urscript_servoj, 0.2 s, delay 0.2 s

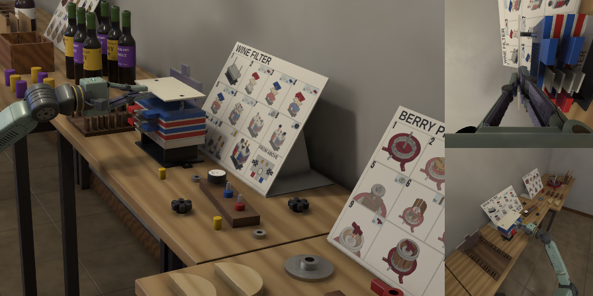R joints 105 38 -74 126 -90 45 58, 716 -155 173, 89 45 0, 0 0 -100, 3. Torso joints 592. Base. Camera 876 -1866 655, 3 94 -34, 100 -2 3
servoj([1.8393, 0.6677, -1.2877, 2.2059, -1.5654, 0.7914, 1.0087])
rq_move(249)
set_torso([0.592])
set_base([0.000, 0.000, 0.0000])

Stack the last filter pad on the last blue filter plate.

servoj([1.8556, 0.6431, -1.3078, 2.1961, -1.5590, 0.7962, 0.9633])
rq_move(255)
set_base([0.000, 0.000, -0.0001])
